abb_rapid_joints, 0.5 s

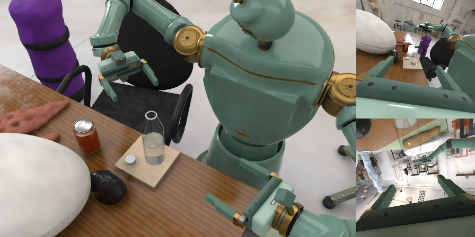R joints 72 111 -50 135 -158 -40 98, 446 -249 256, 46 88 -9, -89 46 1, 110. L joints 87 42 -50 92 -63 83 -83, 554 80 222, -22 -96 -18, -98 22 0, 110. Torso joints 131. Camera 901 158 786, -58 -35 -73, -52 86 0
T_ROB_R: MoveAbsJ [72.4,111.2,-49.5,134.8,-158.0,-40.1,98.0], vmax, fine, tool0;
T_ROB_R: g_MoveTo 109.6;
T_ROB_L: MoveAbsJ [87.5,41.6,-49.5,92.2,-63.2,82.6,-82.9], vmax, fine, tool0;
T_ROB_L: g_MoveTo 109.9;
Set_torso [130.7];

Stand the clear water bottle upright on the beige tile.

T_ROB_R: MoveAbsJ [72.3,111.4,-48.3,134.5,-157.3,-40.4,98.7], vmax, fine, tool0;
T_ROB_L: MoveAbsJ [87.3,41.6,-49.6,92.2,-63.2,82.5,-82.9], vmax, fine, tool0;
